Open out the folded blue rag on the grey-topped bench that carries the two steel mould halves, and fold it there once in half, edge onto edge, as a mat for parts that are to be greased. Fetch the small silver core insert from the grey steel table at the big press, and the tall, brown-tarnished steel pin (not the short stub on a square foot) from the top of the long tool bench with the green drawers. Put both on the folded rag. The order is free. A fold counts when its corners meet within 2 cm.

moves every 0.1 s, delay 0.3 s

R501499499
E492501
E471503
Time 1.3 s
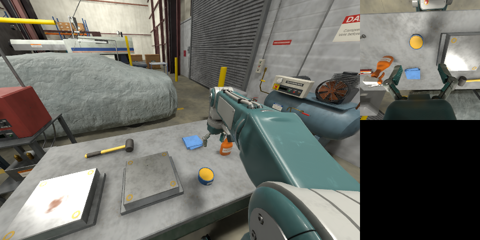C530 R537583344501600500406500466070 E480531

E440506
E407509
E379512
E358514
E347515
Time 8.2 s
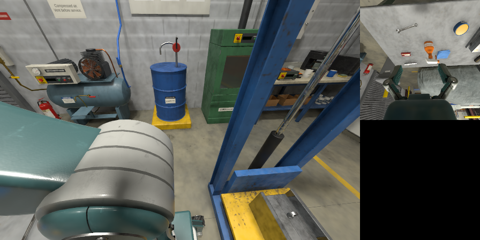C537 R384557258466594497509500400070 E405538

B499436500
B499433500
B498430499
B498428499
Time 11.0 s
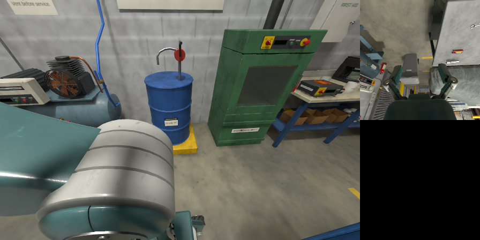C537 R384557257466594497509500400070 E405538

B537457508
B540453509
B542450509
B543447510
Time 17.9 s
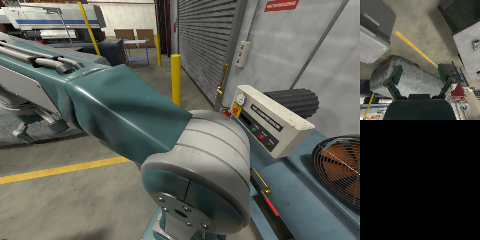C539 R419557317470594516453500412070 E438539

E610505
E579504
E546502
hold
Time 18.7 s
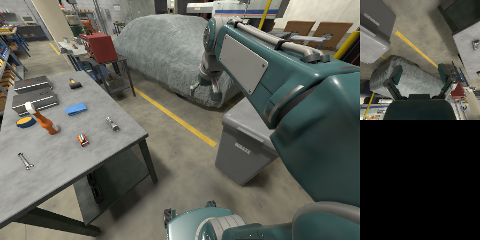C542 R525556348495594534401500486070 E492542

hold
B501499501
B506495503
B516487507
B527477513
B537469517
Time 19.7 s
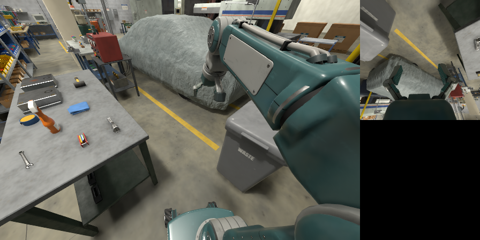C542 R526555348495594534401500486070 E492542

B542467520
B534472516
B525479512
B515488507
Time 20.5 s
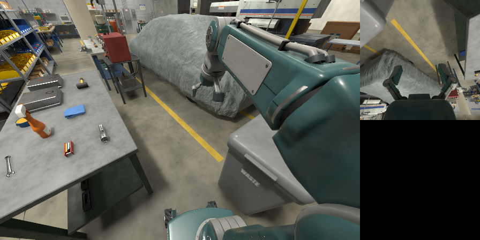C542 R525556348495594533401500486070 E492542

B519499500
B524499500
B529499500
B533500500
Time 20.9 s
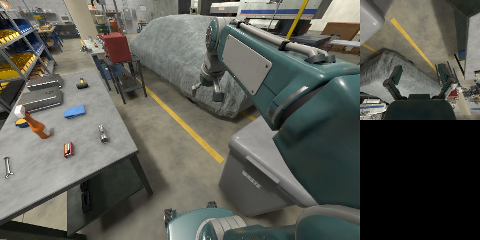C542 R525556348495594534401500486070 E492542

B538500501
B542501501
B546501500
B550501500
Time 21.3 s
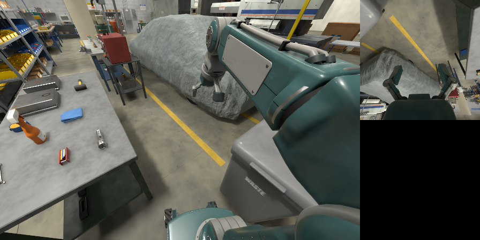C542 R525556348495594534401500486070 E492542

B554500500
B558500500
B560500500
B563501500
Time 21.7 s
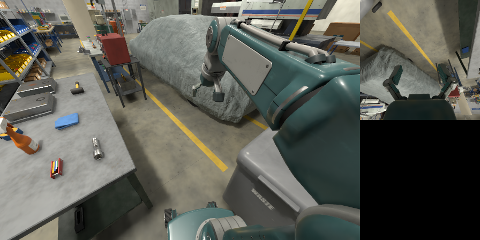C542 R525556348495594534401500486070 E492542

B566501501
B569501501
B571500500
B572500500
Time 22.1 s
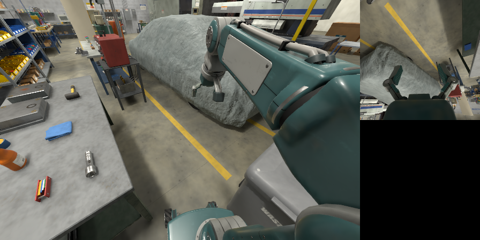C542 R525556348495594534401500486070 E492542

B574501500
B575501501
B575501501
B575500500
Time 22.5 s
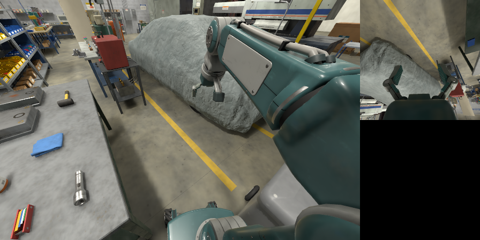C542 R525556348495594534401500486070 E492542

B576500500
B576500500
B575501500
B574501501
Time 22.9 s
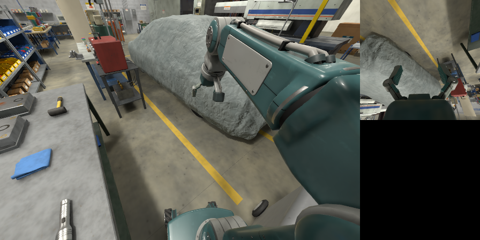C542 R525556348495594534401500486070 E492542

B572501501
B571500500
B569500500
B567501500
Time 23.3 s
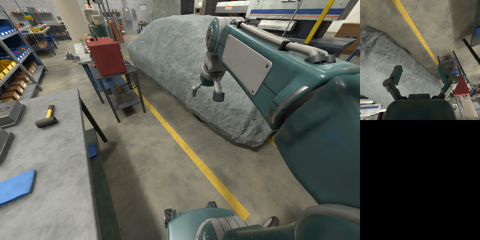C542 R525556348495594534401500486070 E492542

B564501500
B561501501
B558500501
B555500500
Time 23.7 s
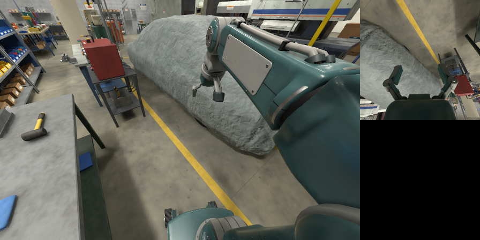C542 R525556348495594534401500486070 E492542

B551500500
B547500500
B543500500
B539501500
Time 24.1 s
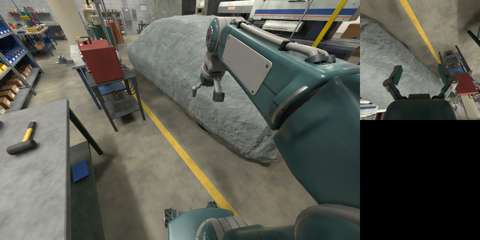C542 R525556348495594534401500486070 E492542

B534501500
B529500500
B524500500
B519500500
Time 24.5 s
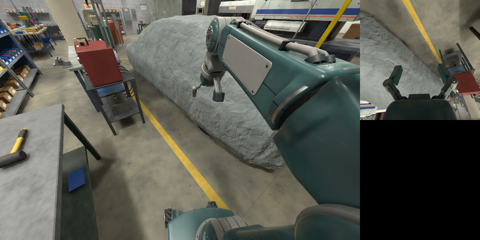C542 R525556348495594534401500486070 E492542

B515500500
B510500501
hold
B502500502
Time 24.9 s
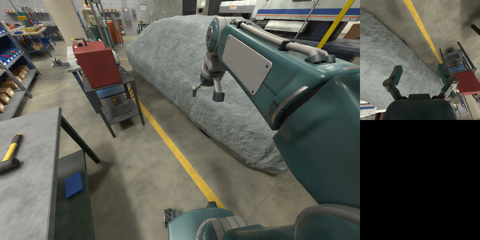C542 R525556348495594534401500486070 E492542

B503499508
B507498517
B510497525
B513496532
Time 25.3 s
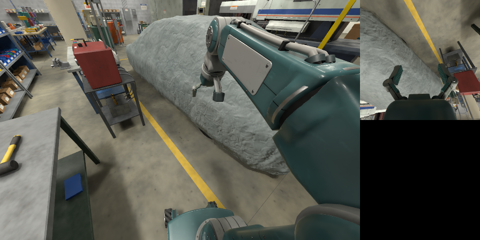C542 R525556348495594534401500486070 E492542

B516495540
B518494547
B521494554
B523494560
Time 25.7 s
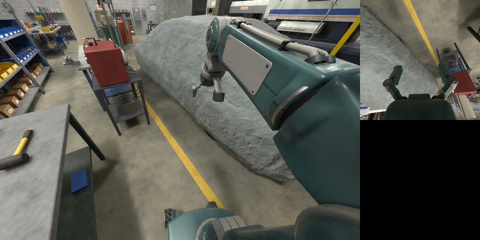C542 R525556348495594534401500486070 E492542

B526493565
B528492570
B530492574
B531492578
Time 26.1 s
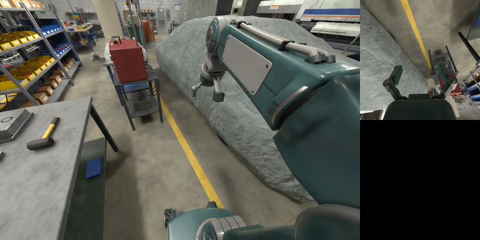C542 R525556348495594534401500486070 E492542

B532492581
B532492583
B533492584
B533492584
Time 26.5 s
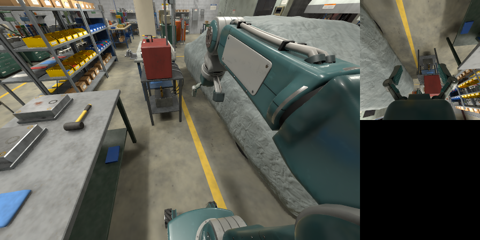C542 R525556348495594534401500486070 E492542

B533491584
B533491583
B532492581
B531492578
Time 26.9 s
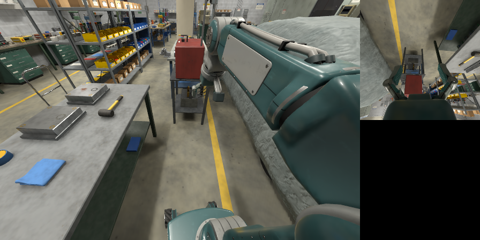C542 R525556348495594534401500486070 E492542

B529493575
B528493571
B526493566
B524493561
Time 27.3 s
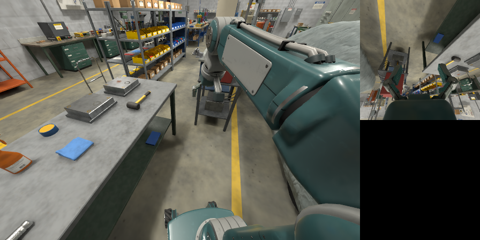C542 R525556348495594534401500486070 E492542

B521494555
B519494548
B516495541
B513496534
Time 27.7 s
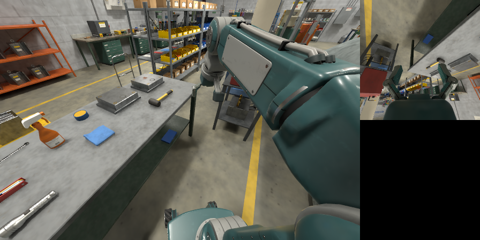C542 R525556348495594534401500486070 E492542

B510497526
B507498518
B504499510
B502500505
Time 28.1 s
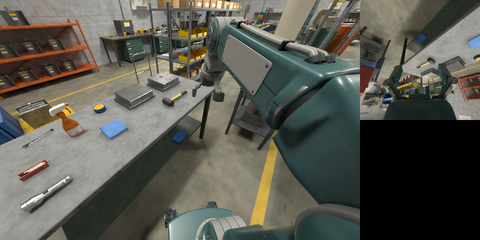C542 R525556348495594534401500486070 E492542

B505500509
B510501520
B517502532
B523503543
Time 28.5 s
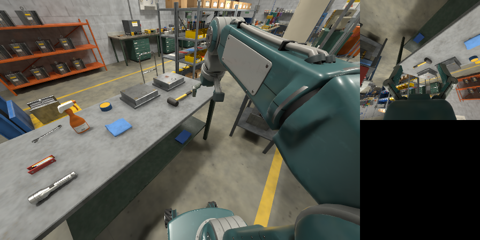C542 R525556348495594534401500486070 E492542

B529504552
B533504561
B536505568
B539506574
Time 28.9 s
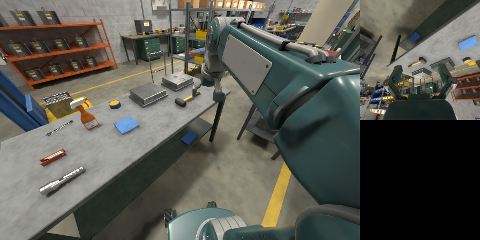C542 R525556348495594534401500486070 E492542

B541507577
B542507579
B541506579
B541506578
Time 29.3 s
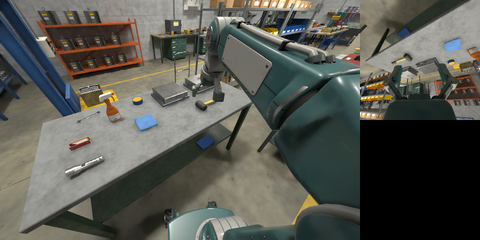C542 R525556348495594534401500486070 E492542

B539506575
B536506569
B532505562
B529504554
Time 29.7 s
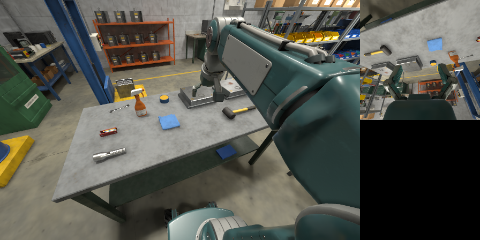C542 R525556348495594534401500486070 E492542

B524503545
B518502534
B512501523
B506500511
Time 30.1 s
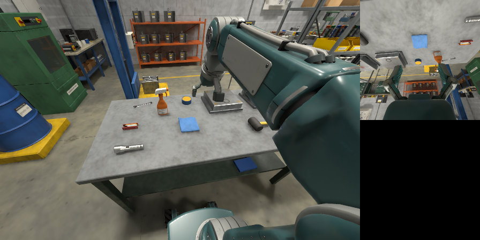C542 R525556348495594534401500486070 E492542

hold
hold
hold
hold
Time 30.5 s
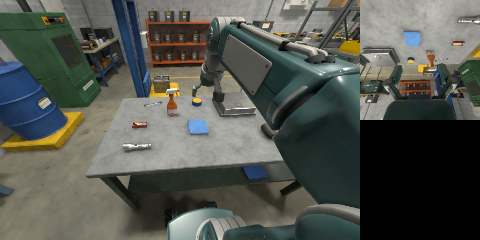C542 R525556348495594534401500486070 E492542

R503515511497501500500
R504532523493501499500
R505541529491501499500
R505539528492501499500
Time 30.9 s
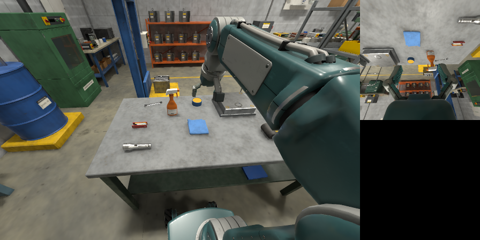C542 R525556348495594534401500486070 E492542

R505538528492501499500
R505538528492501499500
R505539527492501499500
R505539527493501499500
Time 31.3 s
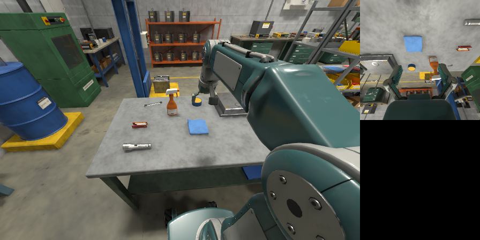C542 R527571359497597523401500488070 E492542

R505539527493501499500
R504538527492502500500
R504538527492502500500
R505538527492501499500
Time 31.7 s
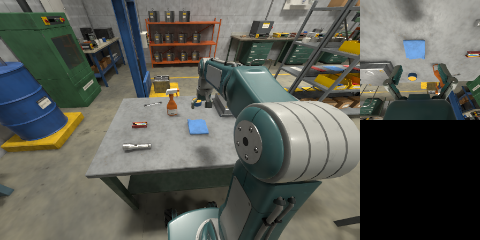C542 R529591373499600509401500490070 E492542

R505538527492501499500
R504536526493501499500
R503521515
R502506504499500500500
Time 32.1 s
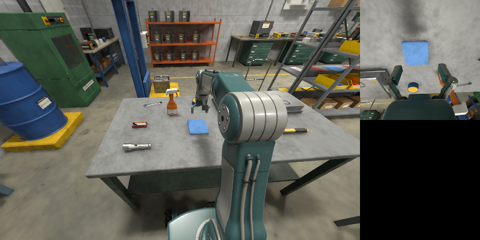C542 R530606384500600498400500492070 E492542

R501498499
hold
R500498499
hold
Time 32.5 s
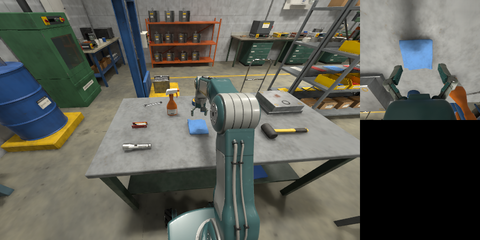C542 R531616391501600491400500493070 E492542

R499497499
R499497498
hold
hold
hold
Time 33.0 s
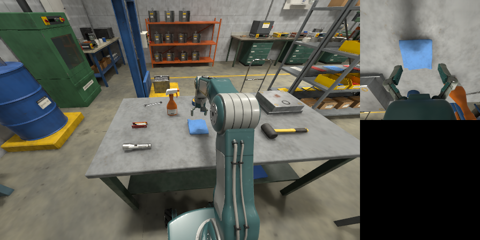C542 R531616391500600491400500493070 E492542

R492514513502500500491
R484530527503500500482
R480539532503500500500
R481537532504501501484
R481538531505501501500
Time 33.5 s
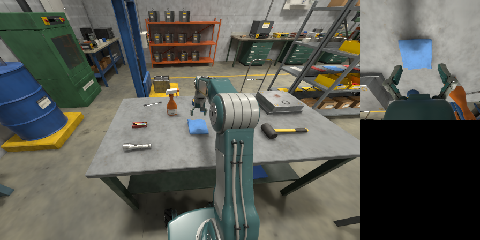C542 R529618393500600492400500493069 E492542

R483538528505500500500
R489532518
R496524508
R500520502
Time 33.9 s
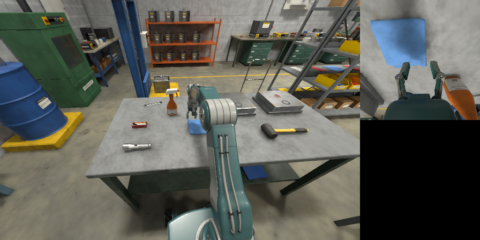C542 R521635407500600497400500493042 E492542

R500519499501500501489
R500512498
R501502499500500500479
hold
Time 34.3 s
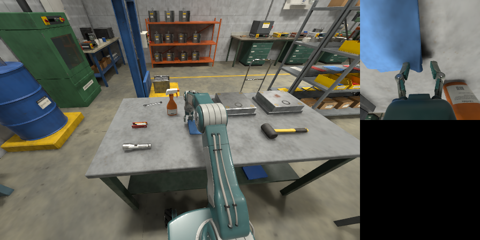C542 R518648412500600499400500493042 E492542

R500500499500500500490
R500499499500500500490
R500499499500500501492
R501500499500500501494
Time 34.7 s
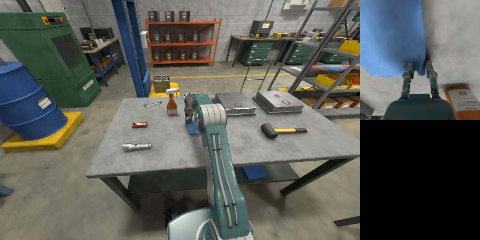C542 R518650412500600500400500493022 E492542

R501500499
hold
hold
R501500498
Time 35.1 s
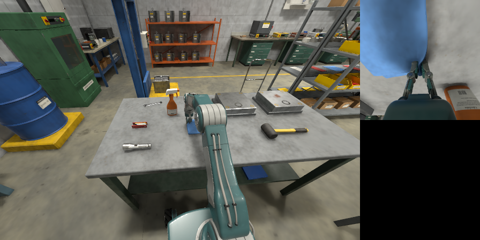C542 R518649412500600500400500493006 E492542

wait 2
R502479493500507500500
R503458486500514500500
R504448483500516500500
R504450481499517500500
R504452478501521500500
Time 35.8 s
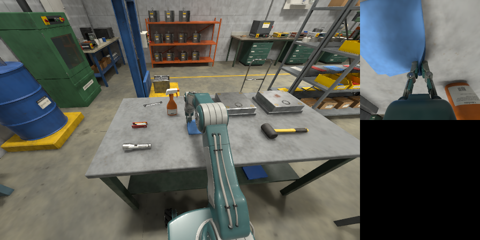C542 R518644410500600500400500500006 E492542

R504455475503525501500
R505457471503528501490
R505460468503530501500
R505468466504530501500
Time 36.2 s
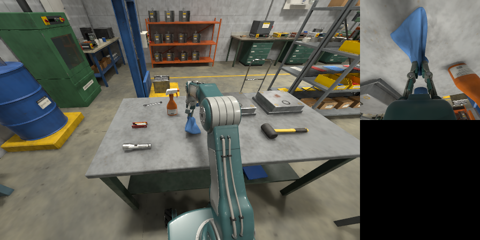C542 R520621400500600503406499533006 E492542

R505479465505530501500
R506499462506529502500
R506516460507528502500
R506528460507527502500
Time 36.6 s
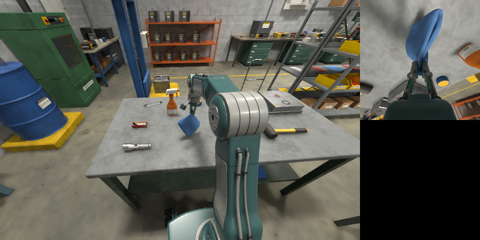C542 R521609388500600508425495566006 E492542

R506532461507524502500
R505536463507517502500
R505537465506510500500
R505539467506506499500
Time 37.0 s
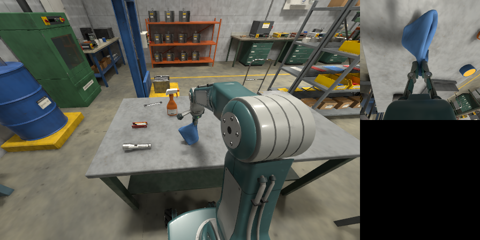C542 R524617372503598518457485589004 E492542

R504539468506505499500
R504540468506504499500
R504537470506504499500
R503522481
